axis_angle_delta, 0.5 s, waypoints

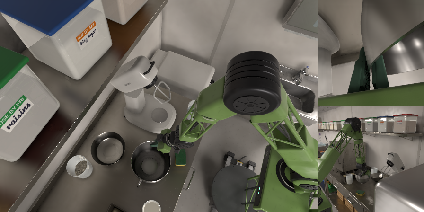R 769 164 171, 60 19 -78, -21 97 8, 7. Base. Camera 617 447 1205, 19 -44 -88, -90 -43 2

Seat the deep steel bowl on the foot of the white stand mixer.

position: 0.9 -18.6 -0.2; rotation: 0.05 0.99 -0.13 4.6; gripper: 0.0
base: 0.0 0.0 0.0
